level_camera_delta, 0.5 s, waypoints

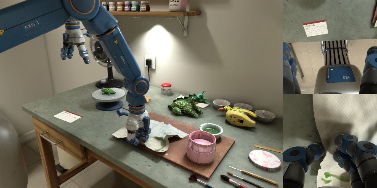R -17 457 696, 2 100 2, 57 -3 82, 10, tips 0 -17 115, 15 16 116, -15 16 116. L -279 193 915, 0 100 0, 78 0 -63, 115, tips 0 72 116, 15 -71 117, -15 -71 117. Camera 491, 0 37 93, 100 1 0

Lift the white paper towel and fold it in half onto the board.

R503493504510500492490t500507501i500491502m500490502 L500500500
